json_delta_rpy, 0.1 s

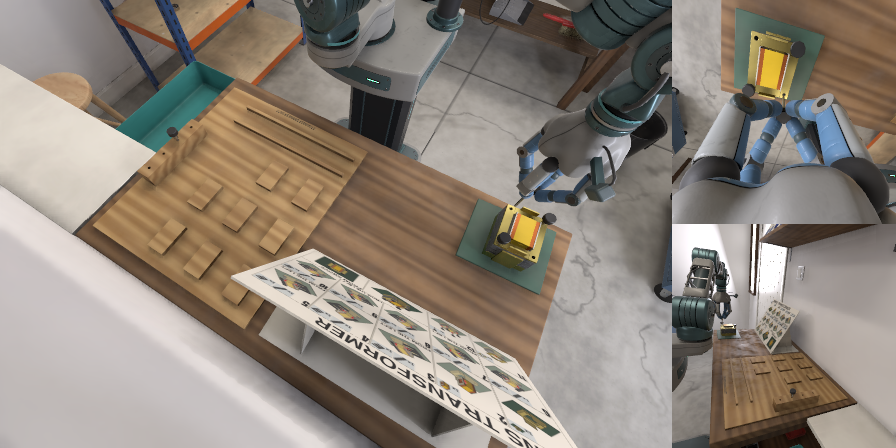R 328 485 148, 0 0 -100, -48 -88 0, 15, tips 0 -17 157, 16 0 157, 0 17 157, -18 0 157. Base. Camera 758 335 617, -37 -21 -91, -51 86 1

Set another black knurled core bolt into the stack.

{"arm": {"position": {"x": -0.6, "y": -0.1, "z": -2.8}, "grip": 0.00, "ring": {"ring_x": 0.0, "ring_y": 0.0, "ring_z": 1.0}}}
